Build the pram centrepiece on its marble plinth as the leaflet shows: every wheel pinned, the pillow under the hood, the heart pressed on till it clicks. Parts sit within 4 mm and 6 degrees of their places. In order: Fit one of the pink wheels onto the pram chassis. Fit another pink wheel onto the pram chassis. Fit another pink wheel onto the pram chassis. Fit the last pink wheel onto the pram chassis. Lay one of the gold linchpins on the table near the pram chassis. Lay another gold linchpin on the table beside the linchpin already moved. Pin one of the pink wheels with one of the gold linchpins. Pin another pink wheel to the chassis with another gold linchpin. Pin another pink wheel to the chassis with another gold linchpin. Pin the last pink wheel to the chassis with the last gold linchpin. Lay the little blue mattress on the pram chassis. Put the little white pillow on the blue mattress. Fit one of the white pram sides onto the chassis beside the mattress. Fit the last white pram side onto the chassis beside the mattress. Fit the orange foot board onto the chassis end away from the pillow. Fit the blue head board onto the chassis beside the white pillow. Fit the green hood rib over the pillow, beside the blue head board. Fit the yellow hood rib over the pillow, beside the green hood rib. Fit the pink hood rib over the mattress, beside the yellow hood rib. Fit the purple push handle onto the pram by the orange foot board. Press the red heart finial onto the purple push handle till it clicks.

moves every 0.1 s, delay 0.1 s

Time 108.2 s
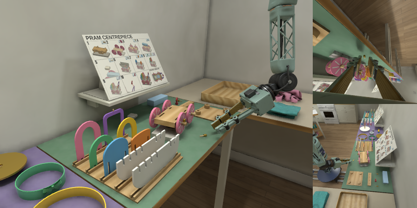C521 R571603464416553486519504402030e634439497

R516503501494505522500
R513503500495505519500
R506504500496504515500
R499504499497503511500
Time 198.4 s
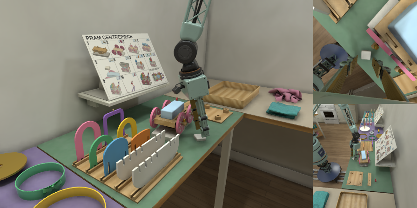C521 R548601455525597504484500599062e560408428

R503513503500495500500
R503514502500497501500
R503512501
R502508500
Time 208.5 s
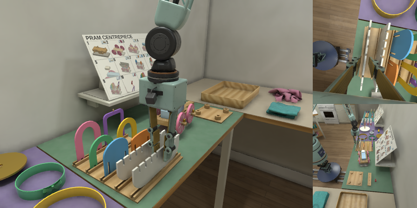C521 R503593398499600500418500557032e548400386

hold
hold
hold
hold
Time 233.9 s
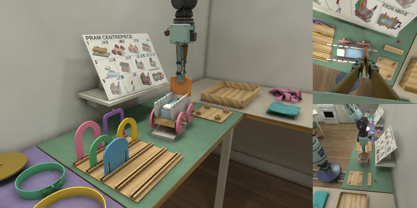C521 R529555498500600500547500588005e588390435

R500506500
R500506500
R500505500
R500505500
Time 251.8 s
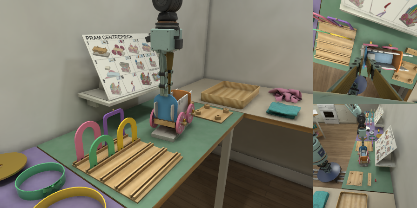C521 R509560461500600501547499588015e575388415

R489492491500493500500
R479500484500487500500
R471504477500481500517
R464506471500476499500
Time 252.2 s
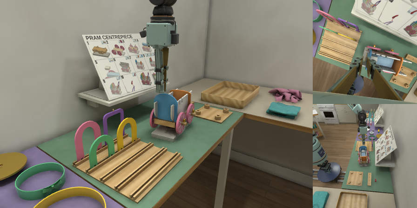C521 R503555456499600501534499594015e574386411

R460508467500474500500
R459509465499472500500
R460511464499472501500
R462513465499472501500
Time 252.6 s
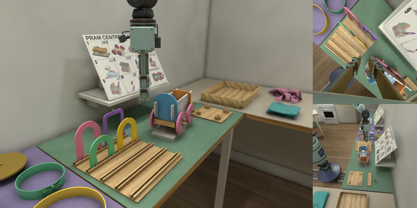C521 R486559442501600501495499600032e563392405

R464514464499472501500
R464516464499472502500
R464516464499472502500
R466515465499472502500
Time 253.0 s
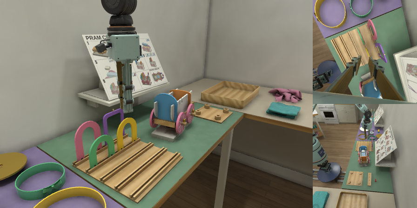C521 R470565427501600501455500589032e552400397

R467515466499473501500
R471514471499477501500
R475512476499481502500
R482513483499486502500
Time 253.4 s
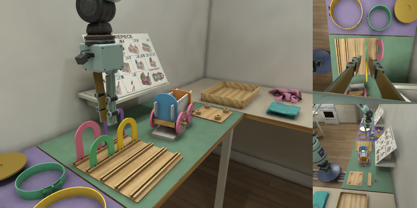C521 R457571414502600500425501567032e542408390

R488514488499491502500
R494515494500495502500
R498511498
R500507499
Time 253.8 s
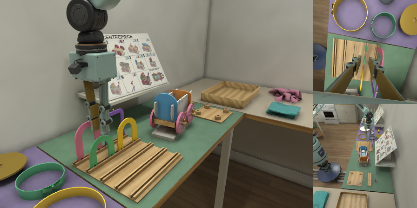C521 R452577409501600501418500557032e537413387

hold
hold
hold
hold
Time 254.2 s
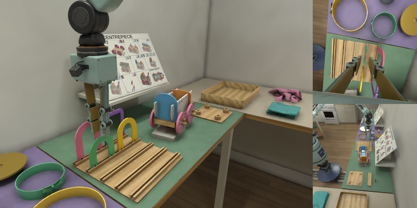C521 R452578409500600500418500557032e536413387

R500503500
R499506500
R499509500
R499511500
R500512500
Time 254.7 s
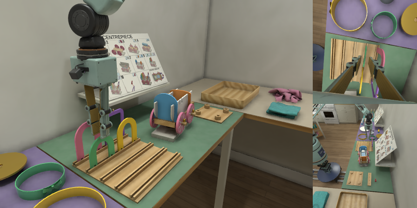C521 R452580409500600500418500557032e535415387

R500513500
R500510500
R500507500
R500503500
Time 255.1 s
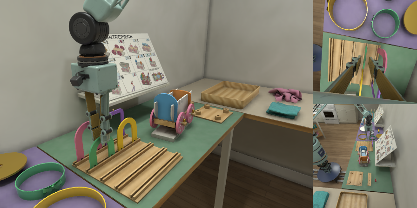C521 R452584409500600500418500557032e533418388

hold
hold
R500500500499501500468
hold
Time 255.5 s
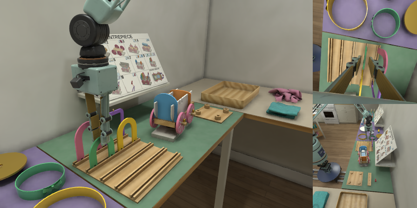C521 R452586409500600500418500557032e533418388

R500500500500500500500
R500500500
hold
hold
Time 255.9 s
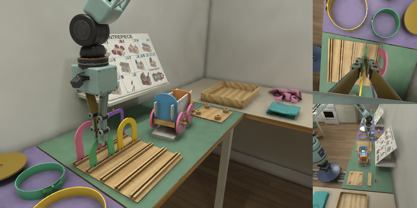C521 R452586409500600500418500557005e533418388

hold
hold
R500494500
R500488500
R501482501500501500500
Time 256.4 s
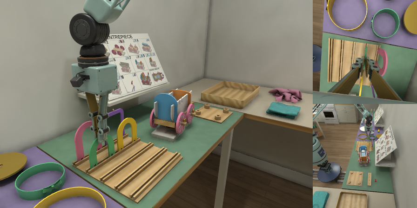C521 R452584409500600500418500557005e533418388

R504480502500503500500
R511479507500507500500
R518477512500512499500
R527473519499519499500
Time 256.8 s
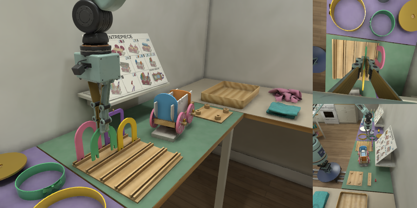C521 R455576411499600501422499563005e538412388

R534467523499524499500
R538463525500526499500
R538462525500527498500
R539462526500527497500
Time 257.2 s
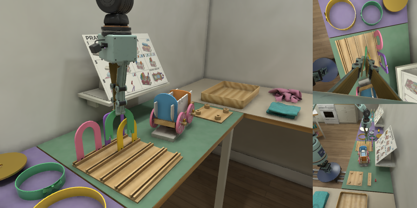C521 R469562420498600500449499586005e551399392

R539462527500527498500
R539462526500527498500
R539462525500527498500
R539462526500527497500
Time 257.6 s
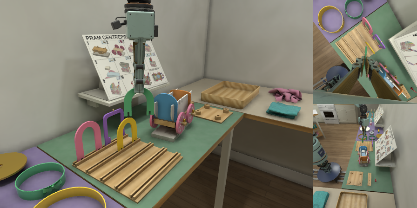C521 R486546431498600500487499599005e567385395

R538463526500526497500
R535466524499524498500
R531472523500522498500
R526483526500518498500
